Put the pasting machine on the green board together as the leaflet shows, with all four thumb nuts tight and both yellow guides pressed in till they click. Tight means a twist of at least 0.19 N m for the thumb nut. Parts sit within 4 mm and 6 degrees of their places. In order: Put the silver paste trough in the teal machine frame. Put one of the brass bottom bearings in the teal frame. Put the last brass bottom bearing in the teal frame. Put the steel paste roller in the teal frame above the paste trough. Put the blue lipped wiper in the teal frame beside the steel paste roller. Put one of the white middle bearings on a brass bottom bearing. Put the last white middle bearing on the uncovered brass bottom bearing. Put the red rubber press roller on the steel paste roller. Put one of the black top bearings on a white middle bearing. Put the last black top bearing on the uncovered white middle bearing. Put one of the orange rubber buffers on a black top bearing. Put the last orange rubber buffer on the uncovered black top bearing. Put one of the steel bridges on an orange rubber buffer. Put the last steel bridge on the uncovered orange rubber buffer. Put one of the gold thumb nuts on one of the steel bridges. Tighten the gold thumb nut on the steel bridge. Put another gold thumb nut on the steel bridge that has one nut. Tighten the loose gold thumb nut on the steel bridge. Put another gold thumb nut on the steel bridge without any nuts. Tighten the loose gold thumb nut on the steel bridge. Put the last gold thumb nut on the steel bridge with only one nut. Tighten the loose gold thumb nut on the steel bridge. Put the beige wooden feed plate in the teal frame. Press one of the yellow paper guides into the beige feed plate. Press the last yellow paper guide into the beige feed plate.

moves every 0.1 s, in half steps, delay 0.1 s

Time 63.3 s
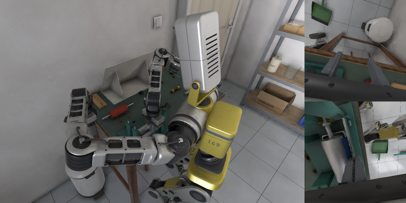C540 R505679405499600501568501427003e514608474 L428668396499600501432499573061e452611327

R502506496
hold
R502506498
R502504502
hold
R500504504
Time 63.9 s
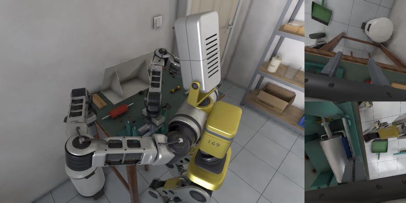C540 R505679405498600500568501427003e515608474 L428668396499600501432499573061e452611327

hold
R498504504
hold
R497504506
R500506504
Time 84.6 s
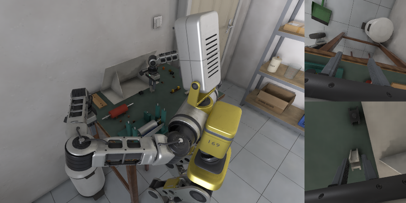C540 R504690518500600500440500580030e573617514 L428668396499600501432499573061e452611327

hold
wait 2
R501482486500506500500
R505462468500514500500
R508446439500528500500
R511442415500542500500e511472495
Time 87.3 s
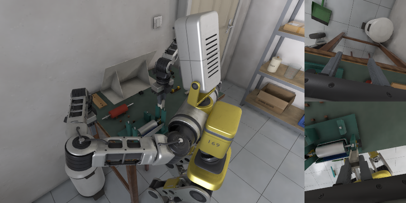C540 R516650430500600500573500568018e555574487 L428668396499600501432499573061e452611327

R500504498
R502510496500502502500
R502512498
R500508500
R498506500
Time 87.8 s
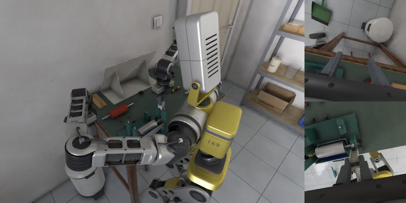C540 R516652429500600500574500568018e554574487 L428668396499600501432499573061e452611327

R500508500
hold
hold
hold
R500518498
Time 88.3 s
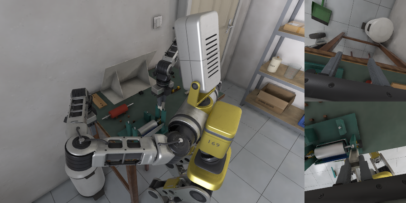C540 R516653430500600500574500568018e554574487 L428668396499600501432499573061e452611327

R500538498
R500552498
R500560498e469508491
R500562498e467508487
R500558498
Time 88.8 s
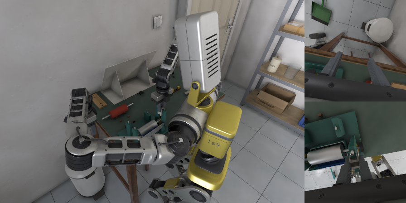C540 R516665430500600500574500568018e548576485 L428668396499600501432499573061e452611327

R500544498
R500530498
R500520498
R500516498
hold
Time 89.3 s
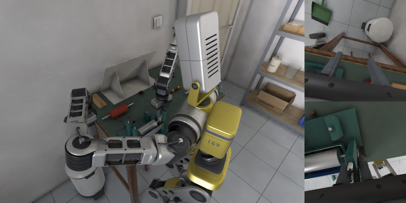C540 R516675430500600500574500568018e542578483 L428668396499600501432499573061e452611327

hold
R500502498500500500514
R500502498500500500509
hold
hold
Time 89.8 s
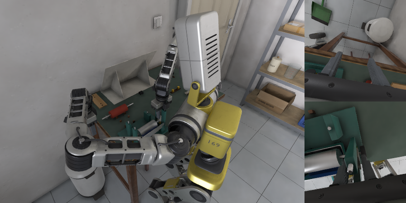C540 R516676429500600500574500568027e541579483 L428668395499600501432499573061e452611327

hold
hold
R500474500 L488500479
R500446500 L475500455
R500418500 L459498429
R498398500500500500506e557478512 L449498414
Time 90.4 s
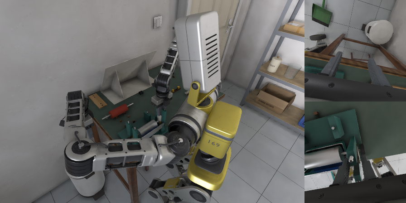C540 R516668429500600500574500568027e544578484 L425668389499600501432499573061e453612323

R500386500e557476508 L445500406
R502386504e554482506 L449500408
R503400528498502498500e556496520 L459500427498500500500
R506420559498504496500 L473500451
R511460590498504496500 L486500476
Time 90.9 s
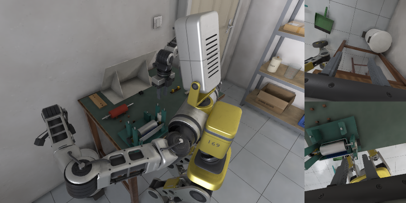C540 R516641432500600499574501567033e560573488 L413668368500600501432499573061e457615311

R513500606496506496500 L495500493
R514524612496506496500
R514534612496506496500e561564549
R519538611498506496500e564564541
R525538611498506496500e565568535
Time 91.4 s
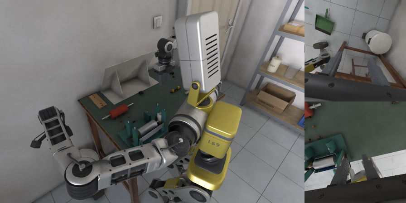C540 R520641462503600495577501563033e577587503 L411668365500600500432500573061e458615310

R535538608496506496500e565572529
R542540603496508496500e568574521
R552542598498508496500e569574511
R561542593498506496500
R572540586496506496500
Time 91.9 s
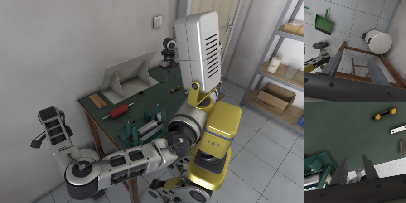C540 R529650487506599491581501559033e595607510 L411668365500600500432500573061e458615310

R579540577496508496500
R578538560496506496500
R574532546498504496500
R567526537498504496500e547550475 Le500502500
R556522526498504496500e541528476
